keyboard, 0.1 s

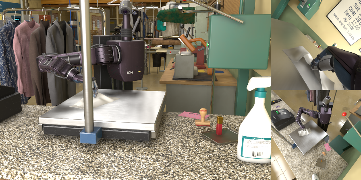R -186 310 1260, 37 92 -12, 90 -38 -20, 0, tips 12 32 106, 20 39 105, 6 41 106, -8 36 47, -18 35 42. Camera 1371, 0 22 97, 100 0 0

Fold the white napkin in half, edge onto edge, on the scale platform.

> a14 r5 w9 k2 q1 l1
